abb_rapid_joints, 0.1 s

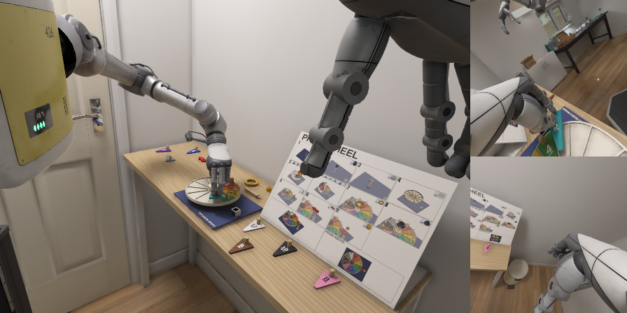R joints 46 83 -12 118 -101 91 -138, 514 -333 438, 0 0 -100, 100 0 0, 104, tips 9 -10 133, 25 112 135, 7 113 135, -11 113 131. L joints 18 71 -41 120 108 -44 -58, 445 249 87, 0 -27 -96, -12 96 -27, 3, tips 17 -41 134, 25 -61 135, 7 -60 135, -12 -46 60. Torso joints 823. Base. Camera 359 -525 519, 17 91 -38, 99 -16 5
T_ROB_R: MoveAbsJ [45.5,83.0,-12.0,118.1,-101.4,90.6,-138.0], vmax, fine, tool0;
T_ROB_R: g_MoveTo 103.7;
T_ROB_R: Set_thumb [8.8,-9.9,133.1];
T_ROB_R: Set_index [24.9,112.2,134.9];
T_ROB_R: Set_middle [6.5,112.7,135.3];
T_ROB_R: Set_ring [-11.4,113.1,131.3];
T_ROB_L: MoveAbsJ [18.5,71.4,-40.7,120.2,108.4,-43.9,-58.1], vmax, fine, tool0;
T_ROB_L: g_MoveTo 2.9;
T_ROB_L: Set_thumb [17.0,-41.4,134.1];
T_ROB_L: Set_index [25.2,-61.2,135.0];
T_ROB_L: Set_middle [6.9,-59.7,135.1];
T_ROB_L: Set_ring [-11.5,-46.2,60.4];
Set_torso [823.1];
Set_base [0.0,0.0,0.0];

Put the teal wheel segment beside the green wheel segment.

T_ROB_L: MoveAbsJ [18.9,70.1,-40.9,118.0,109.8,-46.5,-60.8], vmax, fine, tool0;
T_ROB_L: g_MoveTo 0.0;
T_ROB_L: Set_thumb [15.0,-48.4,132.1];
T_ROB_L: Set_index [24.2,-57.0,133.5];
T_ROB_L: Set_middle [7.1,-57.2,133.9];
T_ROB_L: Set_ring [-11.1,-46.1,60.2];
